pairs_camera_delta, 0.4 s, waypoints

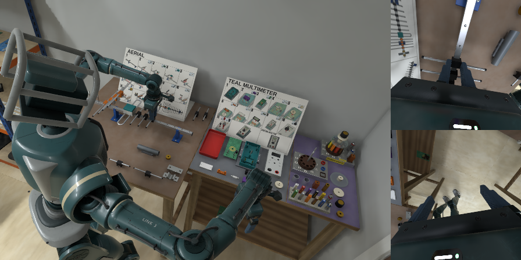R 166 297 968, -12 70 71, 23 71 -66, 110. L -213 -72 1383, -13 69 72, -33 65 -68, 23. Base. Camera 1056, 11 -70 -71

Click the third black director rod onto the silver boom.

R: position x=+0 y=+0 z=+0 | L: position x=-1 y=+5 z=+6 rotation rx=+0.1 ry=-0.1 rz=+0.1 grip=-11 | base forward=+0 left=+0 turn_left=+0.0
